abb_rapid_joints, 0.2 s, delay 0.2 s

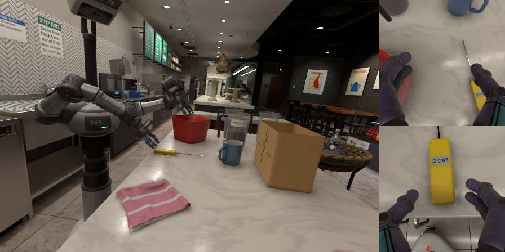R joints 127 -16 60 88 77 29 -12, 341 187 913, 49 53 -69, 74 -68 0, 47, tips 0 -30 96, 8 29 96, -8 29 96. L joints 134 71 79 109 75 97 -29, 357 346 1050, 57 34 -75, 50 -86 0, 59, tips 0 35 96, 8 -35 97, -8 -35 97. Torso joints 228. Camera 1007 -164 1176, -76 61 -22, 61 79 8
T_ROB_R: MoveAbsJ [126.8,-15.9,59.8,88.4,77.3,28.8,-12.4], vmax, fine, tool0;
T_ROB_R: g_MoveTo 47.0;
T_ROB_R: Set_thumb [0.0,-29.6,95.8];
T_ROB_R: Set_index [7.6,28.6,96.4];
T_ROB_R: Set_middle [-7.6,28.6,96.4];
T_ROB_L: MoveAbsJ [134.2,71.0,79.4,108.8,75.2,97.4,-29.4], vmax, fine, tool0;
T_ROB_L: g_MoveTo 59.2;
T_ROB_L: Set_thumb [0.0,35.4,96.4];
T_ROB_L: Set_index [7.6,-35.0,96.8];
T_ROB_L: Set_middle [-7.6,-35.2,96.7];
Set_torso [227.5];

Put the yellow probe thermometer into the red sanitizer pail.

T_ROB_R: MoveAbsJ [120.6,-16.0,60.4,87.5,69.6,31.4,-9.5], vmax, fine, tool0;
T_ROB_R: g_MoveTo 44.1;
T_ROB_R: Set_thumb [0.0,-28.1,95.8];
T_ROB_R: Set_index [7.6,27.6,96.4];
T_ROB_R: Set_middle [-7.6,28.4,96.4];
T_ROB_L: g_MoveTo 59.5;
T_ROB_L: Set_thumb [0.0,35.6,96.3];
T_ROB_L: Set_index [7.6,-35.3,96.8];
T_ROB_L: Set_middle [-7.6,-35.6,96.6];
